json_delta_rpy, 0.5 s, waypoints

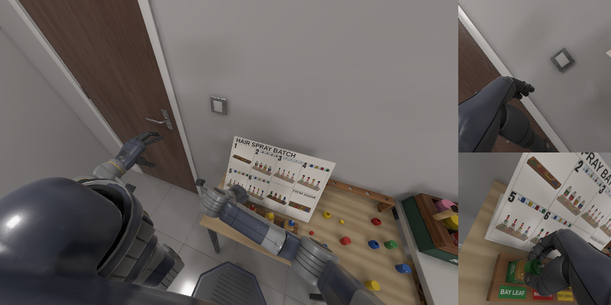R 376 124 102, 0 -1 -100, 95 -31 0, 20, tips 15 29 124, 23 63 125, 5 66 125, -10 43 56, -22 42 51. L 365 453 292, 71 1 -71, -71 -1 -71, 96, tips 15 12 123, 21 -106 124, 4 -106 125, -13 -107 122, -28 -104 102. Base. Camera 105 33 731, 62 26 -74, 39 -92 0

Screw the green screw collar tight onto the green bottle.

{"right": {"position": {"x": 0.7, "y": -1.2, "z": 1.3}, "rotation": {"roll": -0.1, "pitch": 0.1, "yaw": 8.9}, "grip": 0.22, "thumb": {"thumb_x": 0.6, "thumb_y": -1.1, "thumb_z": 0.2}, "index": {"index_x": 0.1, "index_y": 1.5, "index_z": 0.0}, "middle": {"middle_x": -0.1, "middle_y": 1.5, "middle_z": 0.1}, "ring": {"ring_x": -0.1, "ring_y": 0.4, "ring_z": -0.5}, "little": {"little_x": 0.4, "little_y": 0.0, "little_z": 0.0}}, "left": {"position": {"x": -0.2, "y": 0.0, "z": 0.2}, "rotation": {"roll": 0.1, "pitch": 0.0, "yaw": 0.0}}, "base": {"forward": -0.1, "left": -0.1, "turn_left": 0.0}}
